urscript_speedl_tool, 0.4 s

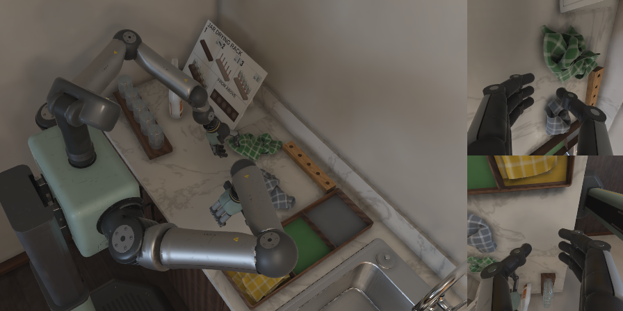R 75 1234 800, -15 97 19, -81 -1 -59, 44, tips 0 -32 145, 23 30 147, 0 30 147, -23 30 147. L 82 1332 1165, 44 89 15, 83 -46 30, 36, tips 0 28 145, 23 -26 147, 0 -26 146, -23 -26 147. Base. Camera 2320, 6 76 64, 100 -8 0

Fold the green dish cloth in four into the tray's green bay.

speedl(in_tool([0.010, 0.014, -0.008, 0.01, -0.02, 0.00]), a=5) # right
rq_move(166) # right
set_thumb([0.000, 0.000, 0.000]) # right
set_index([0.000, 0.000, 0.000]) # right
set_middle([0.000, 0.000, 0.000]) # right
set_ring([0.000, 0.000, 0.000]) # right
speedl(in_tool([0.010, 0.004, 0.009, -0.06, 0.01, 0.03]), a=5) # left
rq_move(182) # left
set_thumb([0.000, 0.000, 0.000]) # left
set_index([0.000, 0.000, 0.000]) # left
set_middle([0.000, 0.000, 0.000]) # left
set_ring([0.000, 0.000, 0.000]) # left
set_base([0.000, 0.000, 0.000])
